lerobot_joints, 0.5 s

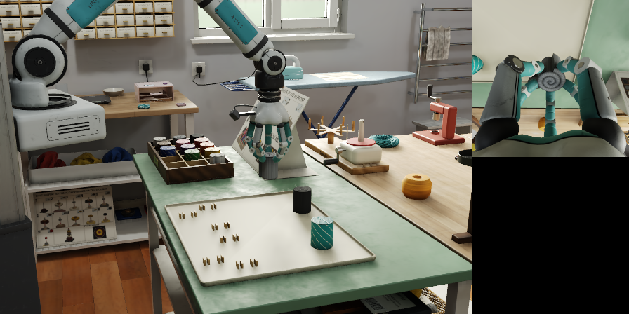R joints 18 41 96 0 43 -35, 599 -178 963, 0 0 -100, 96 29 0, 45, tips 0 -31 146, 29 -9 147, 18 24 146, -18 25 146, -29 -10 147. Torso joints 780. Base. Camera -346 -1328 1396, 56 78 -28, 81 -59 -1
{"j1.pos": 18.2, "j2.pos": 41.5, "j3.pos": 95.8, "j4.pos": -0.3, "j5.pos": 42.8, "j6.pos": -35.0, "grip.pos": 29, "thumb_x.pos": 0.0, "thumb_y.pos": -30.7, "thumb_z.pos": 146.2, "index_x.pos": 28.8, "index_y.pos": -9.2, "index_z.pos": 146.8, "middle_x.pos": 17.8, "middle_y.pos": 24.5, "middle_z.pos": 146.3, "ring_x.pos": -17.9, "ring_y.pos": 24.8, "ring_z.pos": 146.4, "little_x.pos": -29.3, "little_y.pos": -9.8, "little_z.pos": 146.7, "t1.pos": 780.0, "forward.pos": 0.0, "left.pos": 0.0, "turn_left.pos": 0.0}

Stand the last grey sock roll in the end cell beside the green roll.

{"j1.pos": 5.6, "j2.pos": 38.1, "j3.pos": 101.8, "j4.pos": 0.2, "j5.pos": 40.0, "j6.pos": -37.3, "grip.pos": 19, "thumb_x.pos": 0.0, "thumb_y.pos": -19.8, "thumb_z.pos": 141.8, "index_x.pos": 12.8, "index_y.pos": -3.4, "index_z.pos": 139.8, "middle_x.pos": 8.6, "middle_y.pos": 12.1, "middle_z.pos": 140.0, "ring_x.pos": -9.0, "ring_y.pos": 12.1, "ring_z.pos": 140.0, "little_x.pos": -12.4, "little_y.pos": -5.5, "little_z.pos": 139.7, "t1.pos": 780.0, "forward.pos": 0.0, "left.pos": 0.0, "turn_left.pos": 0.0}
